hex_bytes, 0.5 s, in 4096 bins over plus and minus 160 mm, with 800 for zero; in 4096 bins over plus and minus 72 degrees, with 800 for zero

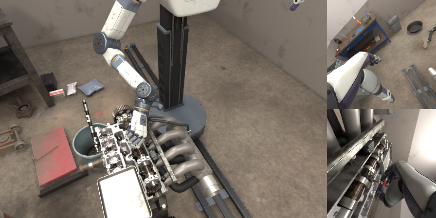R -151 714 467, -67 68 -30, 41 0 -91, 1, tips 17 34 106, 19 57 108, 7 44 71, -10 40 63, -21 40 57. L 364 216 507, 0 100 0, -44 0 90, 96, tips 15 12 123, 21 -106 124, 4 -106 125, -13 -107 122, -28 -104 102. Base. Camera 1474, -1 74 68, 100 1 0

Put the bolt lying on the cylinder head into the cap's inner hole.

8687F4852800800800FFF800800800800800800800800800800800800800800800800800800800800800000800800800800800800800800800800800800800800800800800800
